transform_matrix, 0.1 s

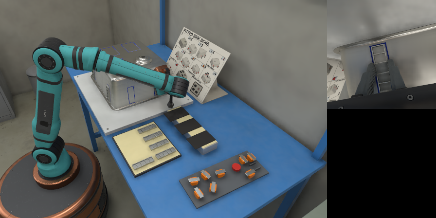R 615 -311 62, 21 82 -53, -97 25 0, 25. Base. Camera -125 -1105 794, 54 56 -63, 71 -70 0
matrix: -0.135 -0.968 0.211 0.615 -0.508 0.250 0.824 -0.311 -0.851 0.004 -0.525 0.062; gripper: 0.025
base: 0.000 0.000 0.000

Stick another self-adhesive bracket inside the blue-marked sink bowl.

matrix: -0.132 -0.970 0.205 0.616 -0.508 0.243 0.826 -0.309 -0.851 0.005 -0.525 0.062; gripper: 0.036
base: 0.000 0.000 0.001
